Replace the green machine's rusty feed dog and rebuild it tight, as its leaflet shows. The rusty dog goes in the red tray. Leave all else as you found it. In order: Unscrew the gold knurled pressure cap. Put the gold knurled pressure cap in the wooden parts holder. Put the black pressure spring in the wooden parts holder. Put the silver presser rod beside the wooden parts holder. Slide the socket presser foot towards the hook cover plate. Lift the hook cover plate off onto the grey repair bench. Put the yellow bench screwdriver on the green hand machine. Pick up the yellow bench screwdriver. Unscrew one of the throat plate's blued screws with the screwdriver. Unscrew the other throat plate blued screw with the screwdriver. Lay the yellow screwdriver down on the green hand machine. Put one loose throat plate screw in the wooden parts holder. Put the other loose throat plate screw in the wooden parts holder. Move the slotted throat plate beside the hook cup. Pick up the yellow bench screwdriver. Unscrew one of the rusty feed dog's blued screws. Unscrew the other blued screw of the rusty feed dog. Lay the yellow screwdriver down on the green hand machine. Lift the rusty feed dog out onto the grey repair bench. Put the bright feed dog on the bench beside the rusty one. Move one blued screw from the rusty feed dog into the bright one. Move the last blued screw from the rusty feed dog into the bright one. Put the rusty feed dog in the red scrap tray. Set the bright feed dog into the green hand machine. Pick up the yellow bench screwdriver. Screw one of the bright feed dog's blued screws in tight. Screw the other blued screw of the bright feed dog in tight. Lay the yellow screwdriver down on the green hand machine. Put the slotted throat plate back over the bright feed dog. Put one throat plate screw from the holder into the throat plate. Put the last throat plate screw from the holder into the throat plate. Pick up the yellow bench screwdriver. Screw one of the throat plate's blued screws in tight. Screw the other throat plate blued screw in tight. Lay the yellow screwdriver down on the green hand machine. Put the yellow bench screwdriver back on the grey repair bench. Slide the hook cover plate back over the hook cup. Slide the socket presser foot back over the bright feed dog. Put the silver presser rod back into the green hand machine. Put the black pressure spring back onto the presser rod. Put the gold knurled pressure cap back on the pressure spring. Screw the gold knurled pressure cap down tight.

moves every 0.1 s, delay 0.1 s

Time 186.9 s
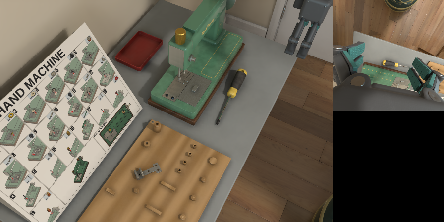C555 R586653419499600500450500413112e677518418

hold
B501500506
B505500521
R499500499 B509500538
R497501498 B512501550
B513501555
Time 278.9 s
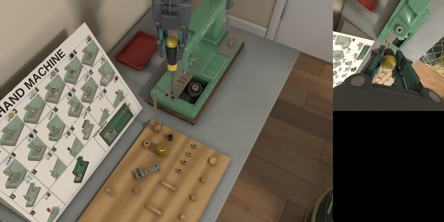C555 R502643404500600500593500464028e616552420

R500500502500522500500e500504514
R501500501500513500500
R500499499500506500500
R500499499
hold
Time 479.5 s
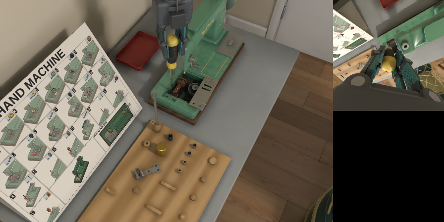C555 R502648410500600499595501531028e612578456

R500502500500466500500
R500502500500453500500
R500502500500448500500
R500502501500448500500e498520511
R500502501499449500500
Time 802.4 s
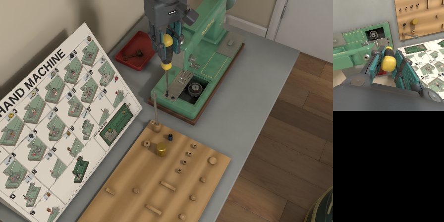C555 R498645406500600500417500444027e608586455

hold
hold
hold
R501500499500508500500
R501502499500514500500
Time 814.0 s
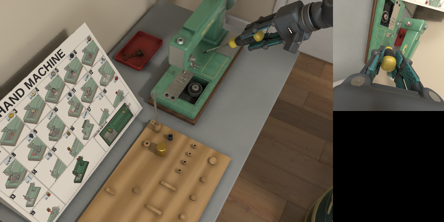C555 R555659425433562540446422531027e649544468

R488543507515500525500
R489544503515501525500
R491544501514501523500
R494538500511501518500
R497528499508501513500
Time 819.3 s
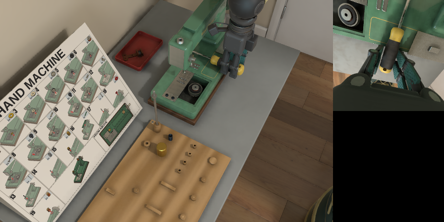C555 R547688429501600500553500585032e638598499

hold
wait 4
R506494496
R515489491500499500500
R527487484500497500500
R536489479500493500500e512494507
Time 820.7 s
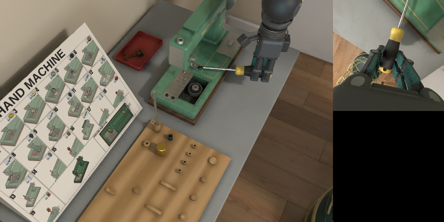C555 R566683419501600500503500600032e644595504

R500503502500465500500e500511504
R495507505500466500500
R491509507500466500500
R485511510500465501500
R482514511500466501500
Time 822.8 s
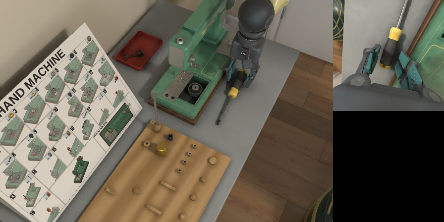C555 R554694427498600501412498547053e643605505

R502468511502522516500e527484514
R502474514502526519500e527487514
R502478513502527520500e524490512
R503480513501527521500e521493510
R502484515500527522500e519499510
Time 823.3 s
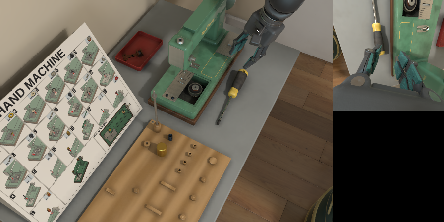C555 R556679434467594513447471580047e656599512

R500489515498526523497
R499495516496524524507
R499499517495523525500
R498504517493522526500
R497509517491521526500
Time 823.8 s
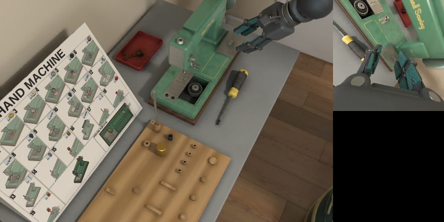C555 R555675443438573529505467594044e664606518

R496513517491520527500e504537509
R497514517492519527500
R497512515493517524500
R498510512494513519500
R499506506497507511500
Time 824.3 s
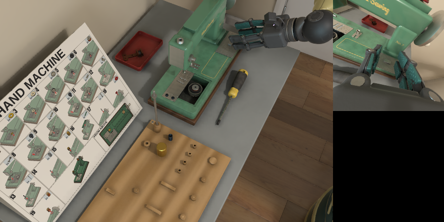C555 R554680452422545544547495588044e665623521

hold
hold
R500501500500500500500
hold
R497502501500500500495
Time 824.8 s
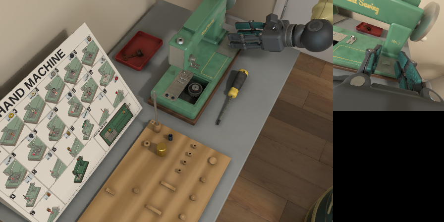C555 R554681453421541546551500586044e665624521

R493506504
R490508506500500500495
R491508505
R494505503
R497502501
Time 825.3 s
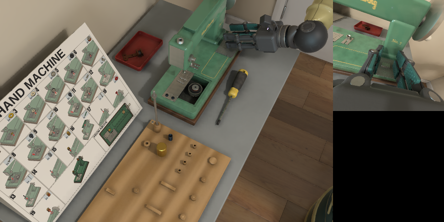C555 R550685456421541546551500586036e663626521

hold
hold
R500499500500500500479
hold
hold
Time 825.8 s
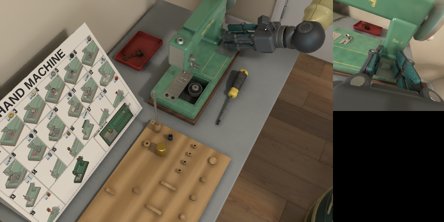C555 R549685456421541546551500586023e663626521

hold
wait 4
R500496499
R500493497
R497493490
R493495480
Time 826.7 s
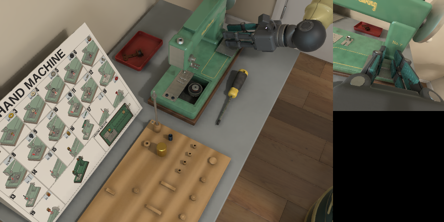C555 R549683454421541546551500586023e662625520

R486496470500500499500
R480497463
R476498459500500499500
R473499458500500499500e456502471
R473499458500500498500e457503468
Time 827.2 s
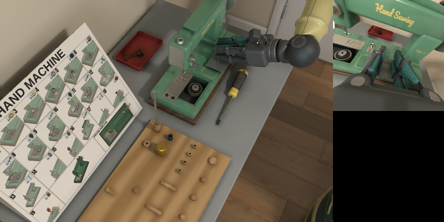C555 R537682435422542546551499586023e641624507

R474499458
R476499461500500499500
R477499464500500499500
R480500472500500499500
R483501481500500498500
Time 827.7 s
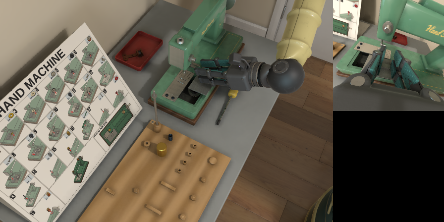C555 R525682416424544547551498586023e624625493

R486501488500499498500
R488501492500499498500
R493501496
hold
hold
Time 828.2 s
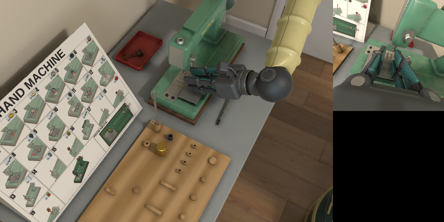C555 R518683411425547547551496586023e617625485

hold
hold
R500501500
R499503500
R499504500
R499504500
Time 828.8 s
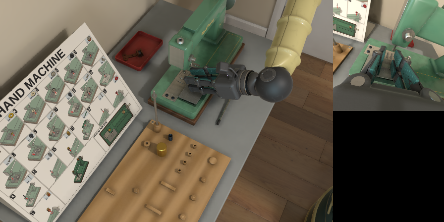C555 R518684411425547547551496586023e617625485

R500504500
R500503500
R500503500
R500500500
hold
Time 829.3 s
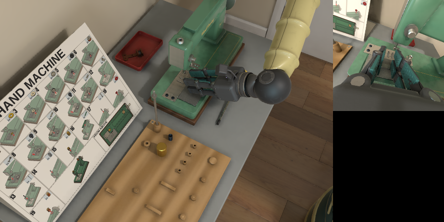C555 R518685411425546547551496586023e617626485

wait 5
R499500500
R498500499
R496500499
R496500499
R497501500502500503500
R498502500503500506500
R499503500501500506500
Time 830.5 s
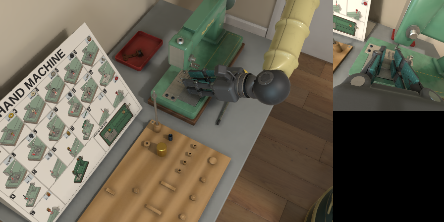C555 R518685410424544547551496586023e616627484

R499503501498500504500
R500503502
hold
R500502501
hold
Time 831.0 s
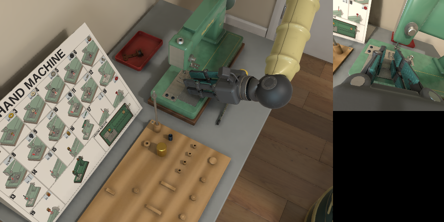C555 R518686410422541547551499586023e617628485

hold
R500500500
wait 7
R500500500500500500514
R500500500500500500511
hold
hold
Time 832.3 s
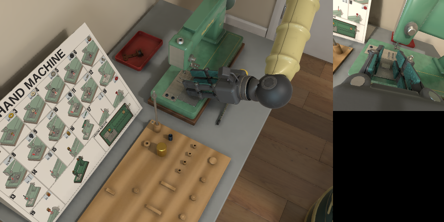C555 R518686411422541547551499586034e617628485

R502498498500500500503
R507494496
R512490497500500501505
R514491508501500503500
R514494521503500505500
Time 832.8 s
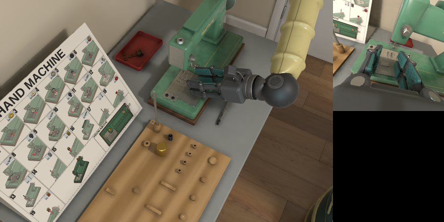C555 R523683411421539547551500586042e619626487

R512498532505500507500
R509501534505500508500
R506502527503501506500
R503502518502501504505
R501501508
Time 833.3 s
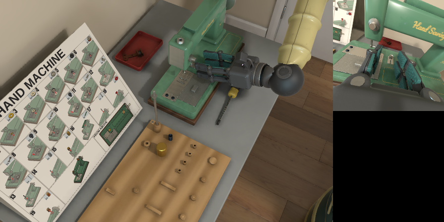C555 R527683426417527549551500586042e628626497

hold
R500499500500500500497
hold
hold
hold
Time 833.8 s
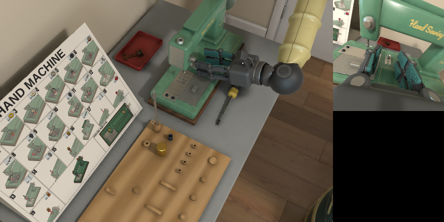C555 R527683427417526549551500586044e628626497

R495503505500500500494
R491507511500499500489
R489509512
R490508511500499500500
R491505507
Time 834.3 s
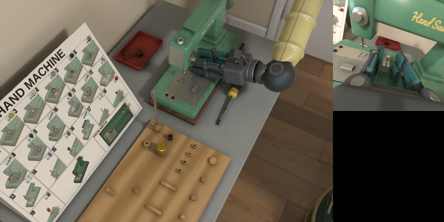C555 R523686432417526549550500586033e630628499

R493503505
R495504503
R498504501500500500482
hold
hold
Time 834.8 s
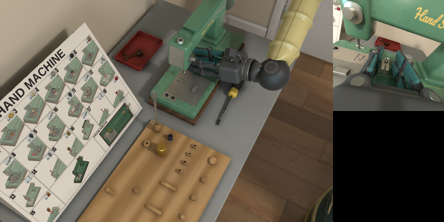C555 R521686433416525549550500586023e630628498

hold
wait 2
R499501501500500499495
R499499500
R502497494
R506495485
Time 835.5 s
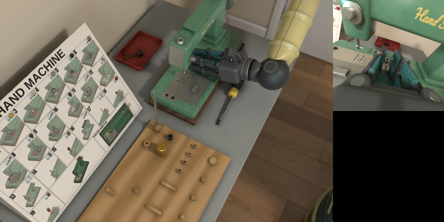C555 R521686433417526549550499587019e629627498

R507494475499500501500
R504495470497501502500
R496497471495502503500
R489499476494501503500
R488502484495500503500
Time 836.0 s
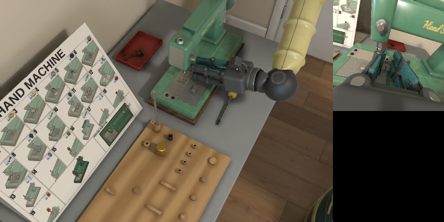C555 R521684419416526548551506586019e622630491

R490502492496500503500
R494502497
hold
hold
hold
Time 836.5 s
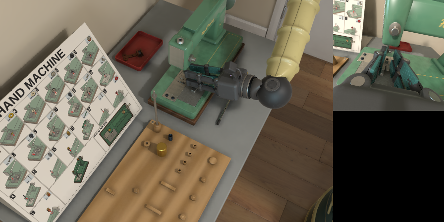C555 R518685416416526547551512585019e620632489

R498502500
R496502501
R495502501
R496501502
R497500502
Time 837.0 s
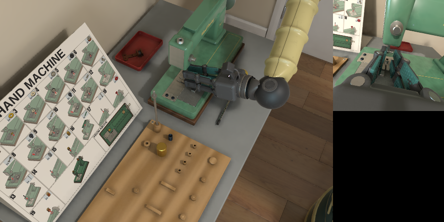C555 R516686416416526547551512585019e620632488

R496500502
R496501502
R496501502
R496501503
R495500503
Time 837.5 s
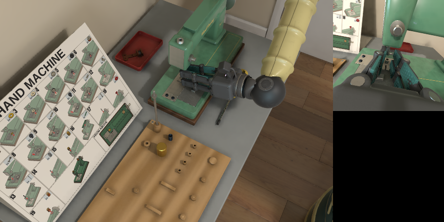C555 R514686418416526547551512585019e620632488

R500500500
hold
hold
hold
hold
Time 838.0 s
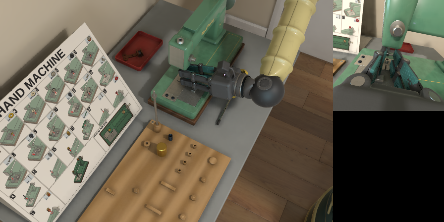C555 R514686418416526547551512585019e620632488

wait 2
R502500499
R503500498
R504499497
R505499497
R504499497
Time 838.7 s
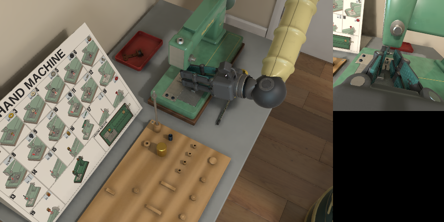C555 R515686417416526547551512585019e620632488

hold
R499500500
R497500501
R496500502
R495501502
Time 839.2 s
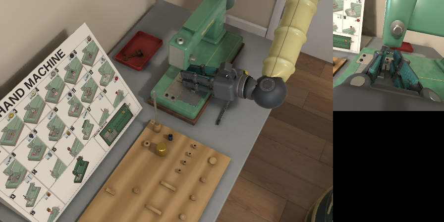C555 R515686417416526547551512585019e620632488

R495501503
R500500500
R502500499
hold
hold
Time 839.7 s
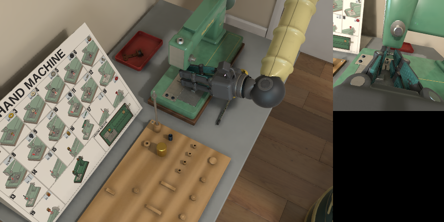C555 R514686417416526547551512585019e620632488

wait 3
R502500499
R503499498
R504499498
R505499498
hold
R500500500
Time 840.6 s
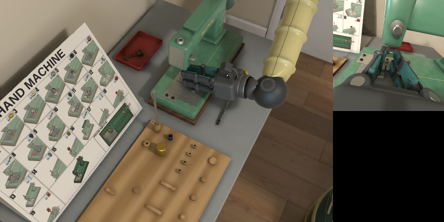C555 R516686416416526547551512585019e620632489

hold
hold
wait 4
R501499501
R502499501
R500500500
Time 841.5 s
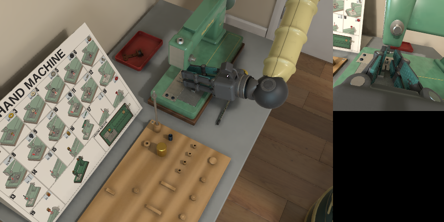C555 R516686417415526547551512585019e620632489

R500500500
hold
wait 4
R501499500
R501499498
R499500499
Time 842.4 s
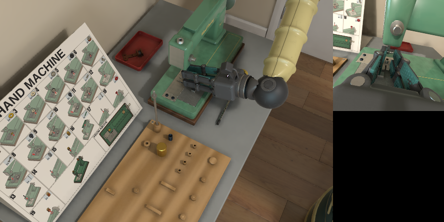C555 R516686416416526547551512585019e620632488

R497501501
R496501502
R495500502
R495500503
R495500503
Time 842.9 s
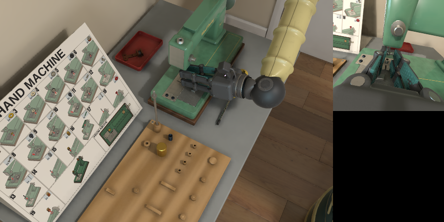C555 R514686417416526547551512585019e620632488

R495501503
R496501503
R497502502
hold
R500500500
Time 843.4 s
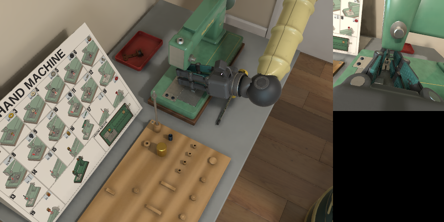C555 R512686419416526547551512585019e619632488

hold
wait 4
R500500500500500500515
R500500500500500500508
hold
hold
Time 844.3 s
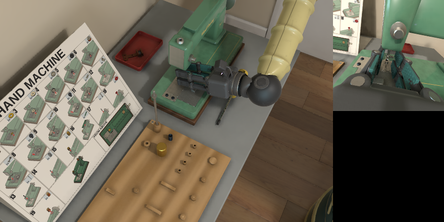C555 R512686419416526547551512585027e620632488

R503500499500500500505
R510499494501500499500
R516498491503500498509
R516495491506500497500
R512495493506500497500
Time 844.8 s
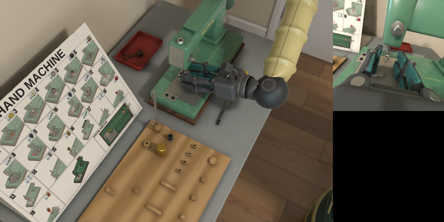C555 R517685416416526548551508586040e620631488

R505497496503500498500
hold
hold
hold
R508497493502499496500
R516493486505497490500
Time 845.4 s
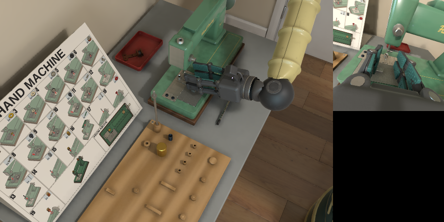C555 R519684415417526549551502586040e619628487

R521487478507494484500
R521483472508491479503
R513480472508488475500
R504477474507485472495
R498476476505484472500
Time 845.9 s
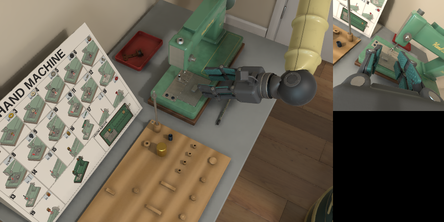C555 R528677403422546542535477591043e618615484

R496476477504483472500
R495476477504482471500e498474488
R493476478503482472500e495480485
R488475480502481473500e492484482
R483476482501480474497e488490479
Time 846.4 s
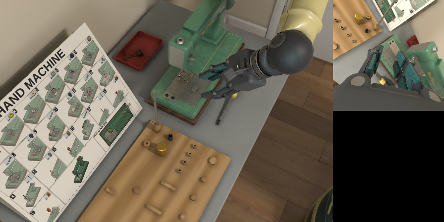C555 R525663389449582525482462591038e616597475

R475477487500479476507e485498477
R468479491498477477500e482505474
R463481496496477479500e479509470
R459482498495478482500e477512465
R460486500496478484500
